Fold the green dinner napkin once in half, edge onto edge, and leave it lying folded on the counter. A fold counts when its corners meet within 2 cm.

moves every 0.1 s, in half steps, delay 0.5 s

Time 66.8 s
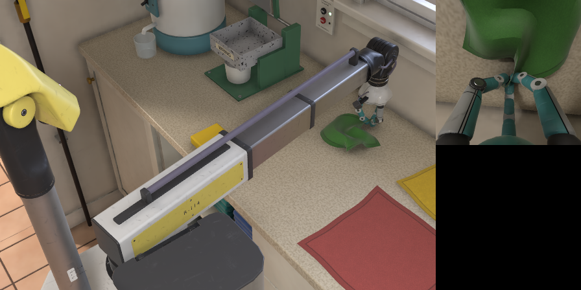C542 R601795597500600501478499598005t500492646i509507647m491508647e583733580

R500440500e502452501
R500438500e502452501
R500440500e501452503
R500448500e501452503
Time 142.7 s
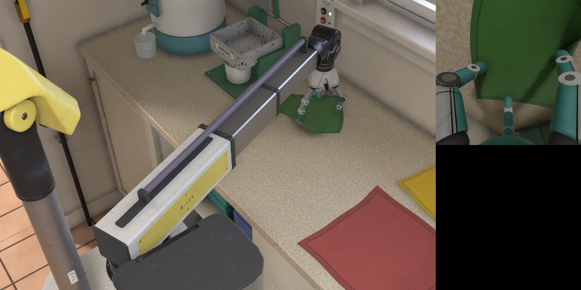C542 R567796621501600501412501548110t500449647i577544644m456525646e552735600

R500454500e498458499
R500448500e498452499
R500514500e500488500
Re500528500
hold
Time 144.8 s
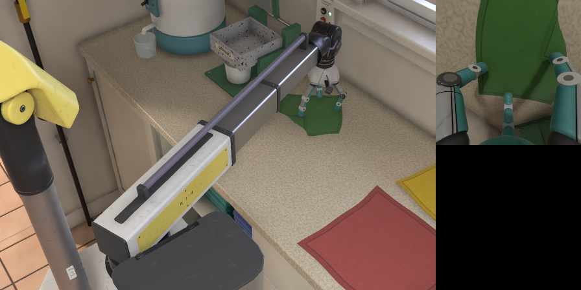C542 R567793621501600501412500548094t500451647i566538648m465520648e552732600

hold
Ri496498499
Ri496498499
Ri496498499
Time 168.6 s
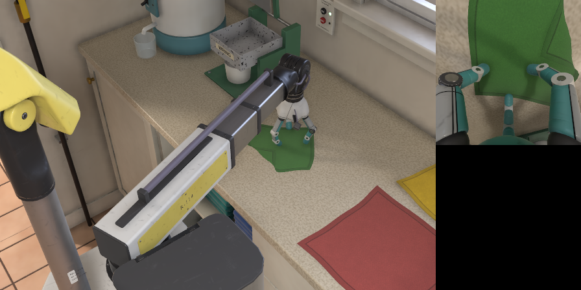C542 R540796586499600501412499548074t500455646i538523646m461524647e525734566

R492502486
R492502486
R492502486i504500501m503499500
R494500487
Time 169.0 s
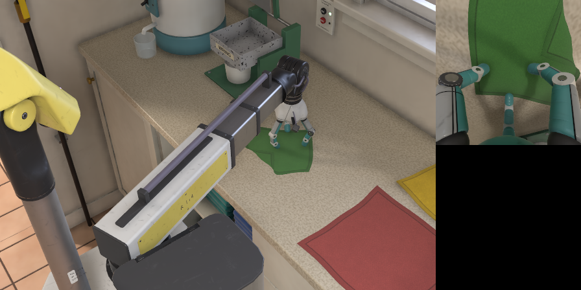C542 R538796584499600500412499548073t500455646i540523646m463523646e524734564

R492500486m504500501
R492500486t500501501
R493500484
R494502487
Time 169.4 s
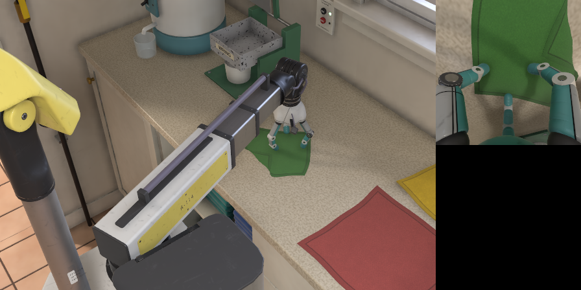C542 R537796582499600501412499548074t500455646i539523646m461522647e523735562

R492502486i504501501
R502500501500500500500t500499499
R504500505497500501500m505500500
Rt500499500
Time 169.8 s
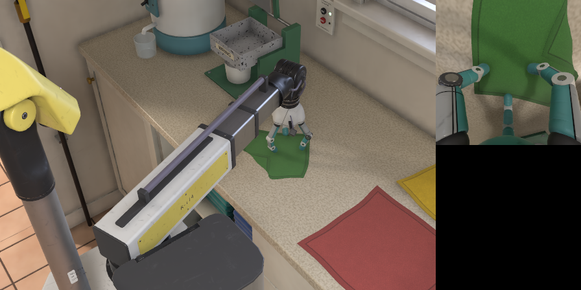C542 R536796580499600501412499548074t500455646i540522647m461522647e521734560

Ri502501501
Ri501501501
Ri500501501m500499500
hold
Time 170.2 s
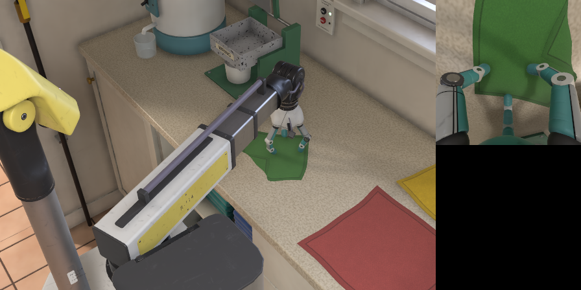C542 R535796578500600501412499548073t500456647i539522647m461522647e521735558

Ri500501500m499500500
Ri499500500
Rm499499500
hold
Ri499500500m498499500
Ri498500500
hold
Ri498500500
R500500500m498500501
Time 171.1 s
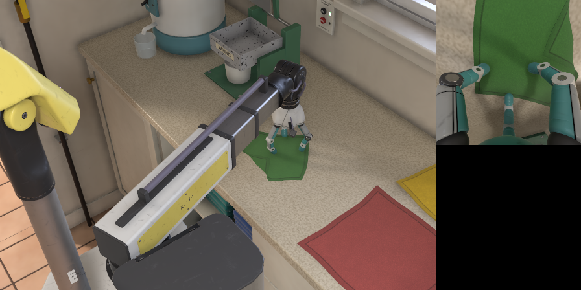C542 R536796579499600500412499548074t500455647i540523647m462522646e521734559

R497500498i498500500
R494500494i498500500
R492500490
R490500489i499500500
R490500489
R492500490i501500500m503501500
R493500489i502500500
R491500488m504501500
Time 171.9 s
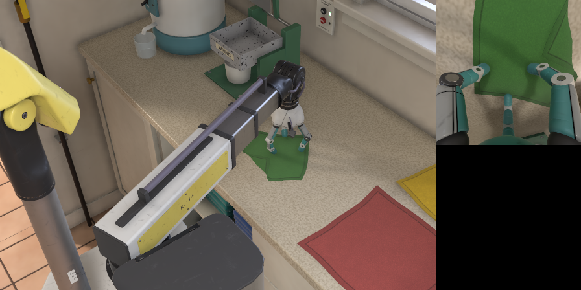C542 R535796578499600500412499548074t500455647i538523647m460522647e521734558

R491500488i503500500
R490500489m504500500
R492500490m504500500
R490500489i502501500
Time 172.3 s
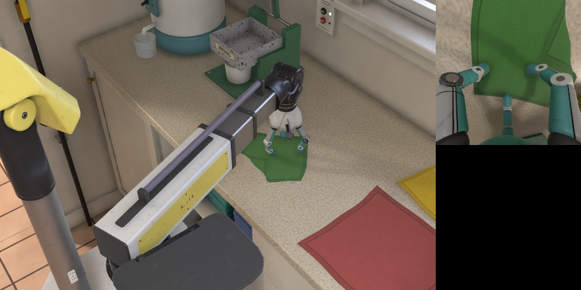C542 R534796576499600501412499548074t500455647i537522647m458522647e519734556

R490500489m503500500
R490500489
R491500492
R491500492i500500501
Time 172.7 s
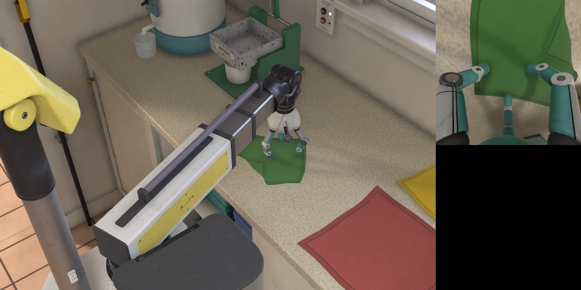C542 R532796574499600500412499548074t500455647i538522646m460523647e518734554

R490500489i499500500
R490500489
R492500490
R492500490i501500500
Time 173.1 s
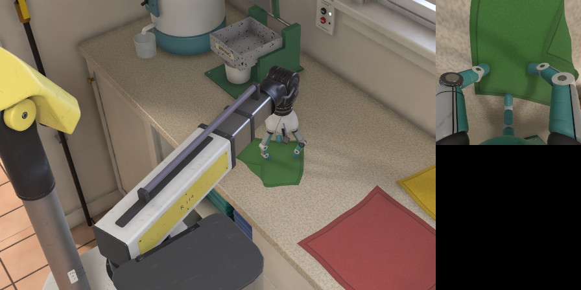C542 R531796572500600500412499548074t500455647i539523646m462523646e516734552

R493500491
Rm501500501
hold
hold
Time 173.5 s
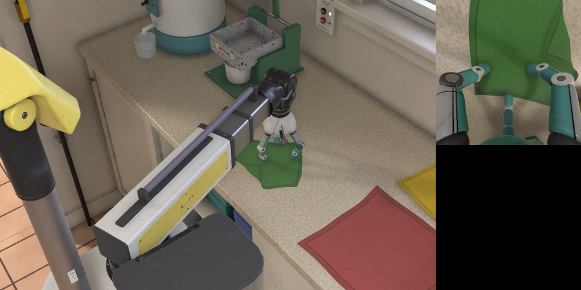C542 R529796571499600500412499548073t500455647i538522646m462523646e514734550

hold
R498500499
R495500492m500500501
R493500489500500500500m501500500
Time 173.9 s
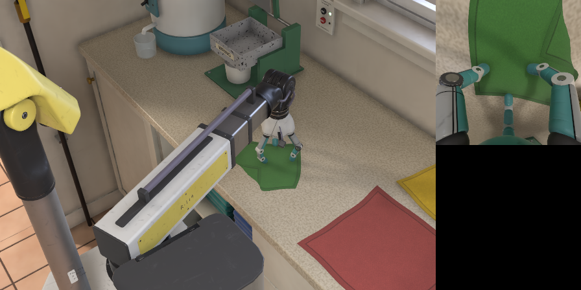C542 R528796569500600500412499548073t500455647i539522646m462523647e513734549

R492500486m501500500
R491500488500498500500
R490500489m502500500
R489500491
R489500491t500501500
R489500491
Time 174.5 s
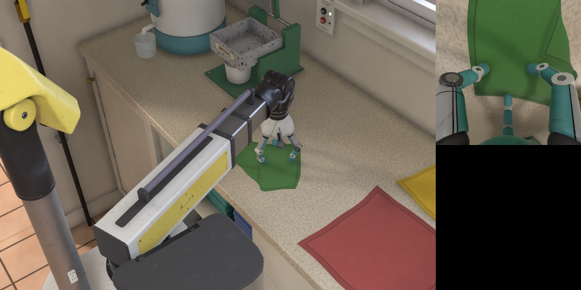C542 R527796568500600501412499548074t500455647i539522646m460522647e512734547

R489500491
R489500491i502501501m501500499
R489500491
R488500493
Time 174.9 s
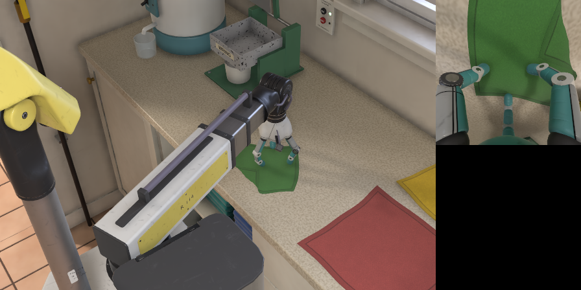C542 R525796566500600501412499547073t500455647i538522646m461522647e511734545

R490500494m499500500
R490500494
R488500493i503502501
R488500493
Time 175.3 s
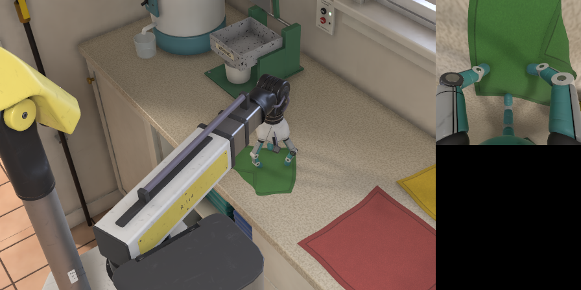C542 R523796564500600501412499547072t500455647i538522646m462522646e508734543

R488500493i504502501
R490500494
R488500493
R488500493i505503501
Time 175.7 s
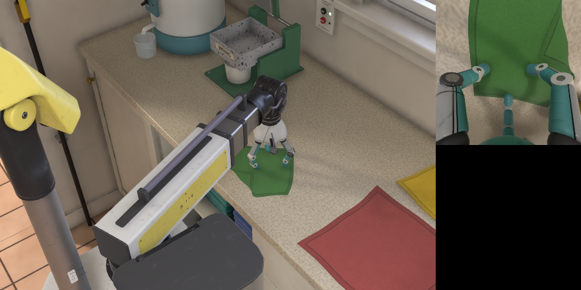C542 R521796563499600501412499547072t500455647i538522646m462522646e506734542

R489500491
R489500491
R488500493
R488500493
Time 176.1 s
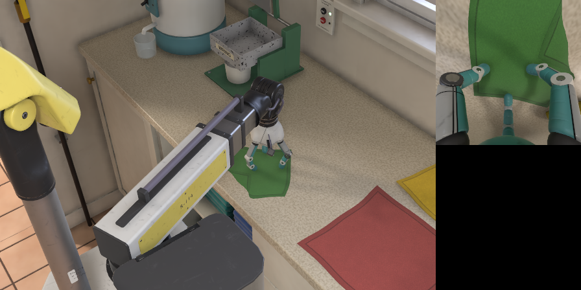C542 R519796562499600501412499547072t500455647i538522647m462522646e505734541

R488500493i506502500
R486500492
R486500492t500499500
R489500491
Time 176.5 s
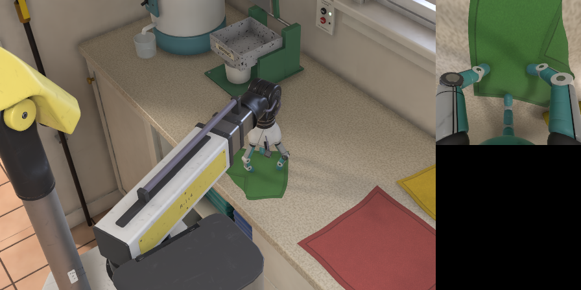C542 R517796561499600501412499547072t500455647i538522647m462522646e503734540

R489500491
R489500491i502502501
R488500493
R490500494i501501501
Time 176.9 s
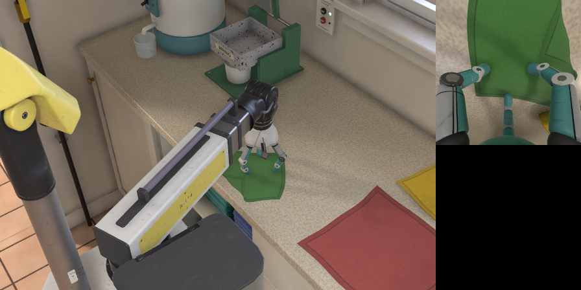C542 R515796559499600501412499547074t500455647i541523646m462522646e501734538

R488500493
R489500491
R489500491
R489500491t500501500
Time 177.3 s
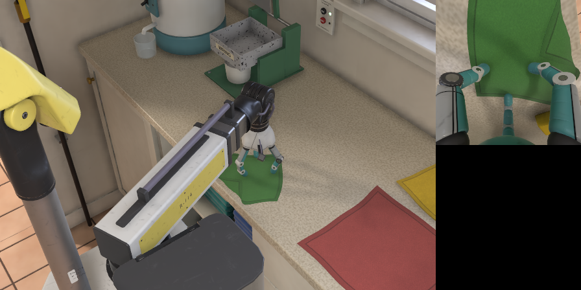C542 R513796557499600501412499547074t500455647i541523647m462522646e499734536

R488500493
R488500493
R490500494i503502500
R488500493
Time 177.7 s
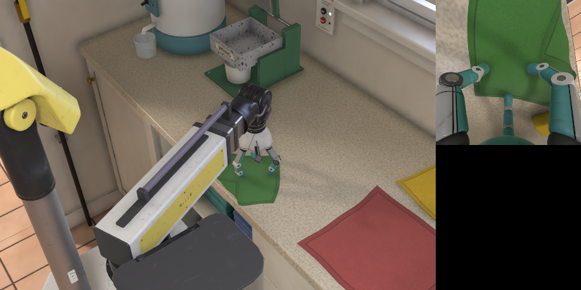C542 R511796556499600501412499547073t500454647i539522647m462522646e497734535

R488500493
R488500493
R490500494
R491500492
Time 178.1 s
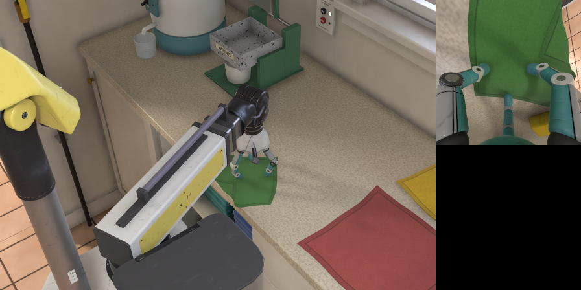C542 R509796555499600501412499547073t500455647i539522647m462522646e495734533

R489500491
R489500491i502501501
R490500494
R492500493
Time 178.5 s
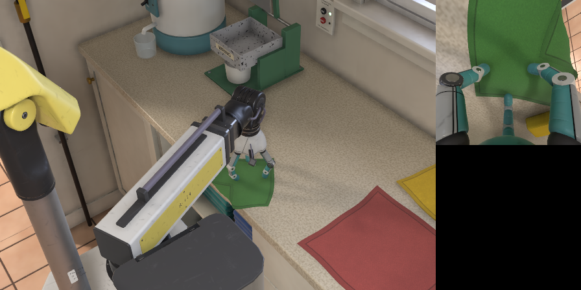C542 R507796554499600501412499547074t500455647i540523646m462522646e493734532

R491500492
R491500492
R491500492
R492500493
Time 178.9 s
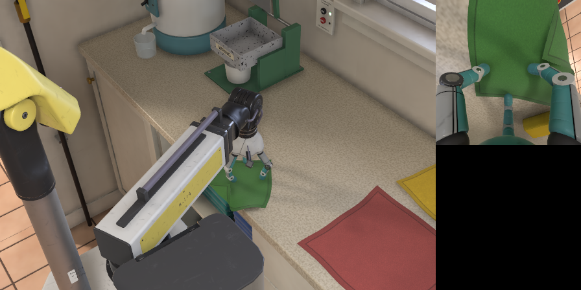C542 R505796552500600501412499547074t500455647i540523646m462522646e492734531

R495500497
hold
hold
hold
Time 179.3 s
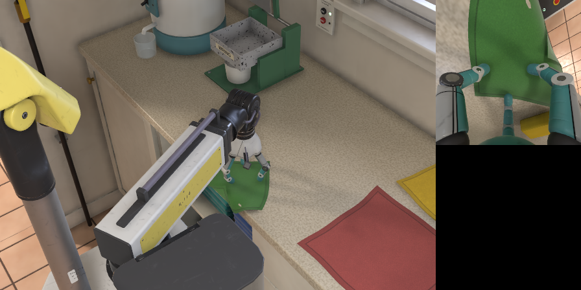C542 R503796551499600501412499547073t500455647i538523647m462522646e490734529

Ri504501500
hold
Rt500499500
hold
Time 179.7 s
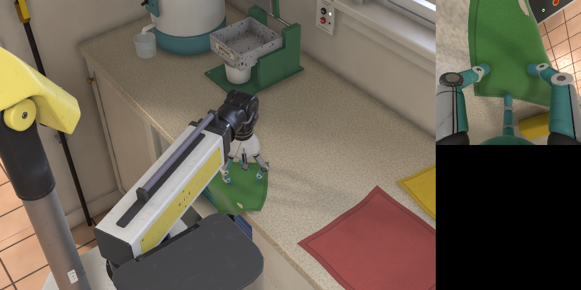C542 R502796550499600501412499547073t500455647i538522647m462522646e489734529

Ri502501501
hold
hold
hold
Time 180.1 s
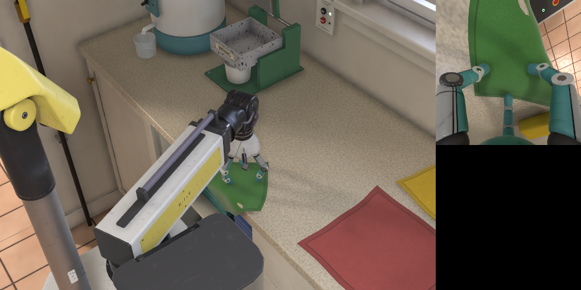C542 R502796550499600501412499547074t500455647i540523646m462522646e489734529

hold
Rt500501500
Ri502501500
Ri501501500
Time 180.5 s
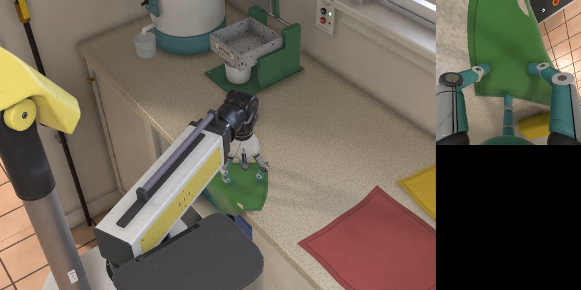C542 R502796550499600501412499547074t500455647i540523647m462522646e489734529

hold
hold
hold
hold
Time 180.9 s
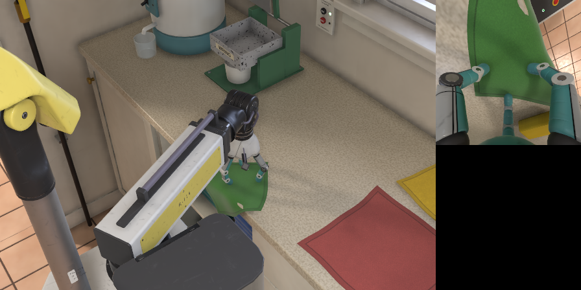C542 R502796550499600501412499547074t500455647i540522647m462522646e489734529

hold
hold
hold
Ri500501501
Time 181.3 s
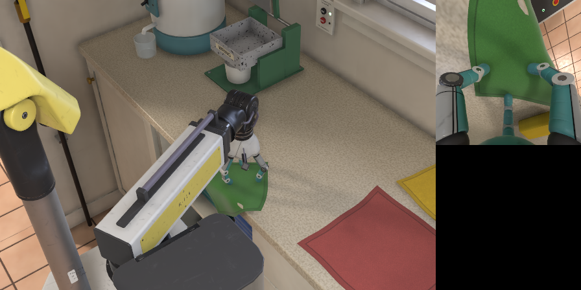C542 R502796550499600501412499547074t500455647i540523646m462522646e489734529

hold
R503500499500502500500
R506500501500506500500
R511500502501510498500
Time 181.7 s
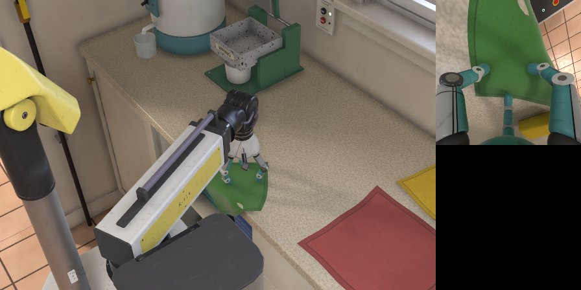C542 R502796550499600501412499547074t500455647i540523646m462522646e489734528

R514500504501512498500t500499500
R514500504501512498500i498499500
R513500505501510498500i497498500
R513500505501510498500i496498500
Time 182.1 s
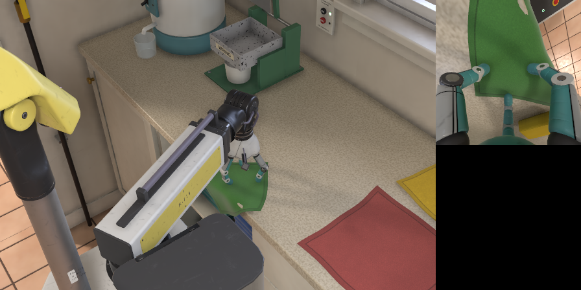C542 R502796550499600501412499548073t500456647i539523647m462522646e490734529

R513500505501510498500i495497499
R513500505501510498500
R514500504501510498500i495497499
R512500503500512500500i498499500
